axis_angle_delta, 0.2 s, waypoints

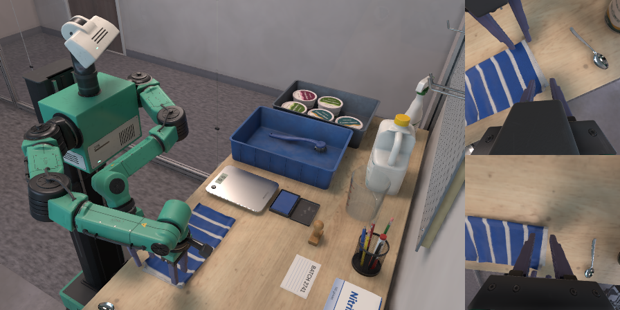R 533 -224 947, -4 4 -100, 0 -100 -4, 30. L 421 -230 950, 42 -10 -90, -35 -94 -5, 30. Camera 936 -700 1807, -38 71 -60, 87 49 3

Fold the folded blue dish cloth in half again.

right position: -0.1 -0.1 -3.0; rotation: 0.92 -0.39 -0.10 0.1
left position: 0.3 -0.2 -3.0; rotation: -0.87 -0.47 -0.15 0.1
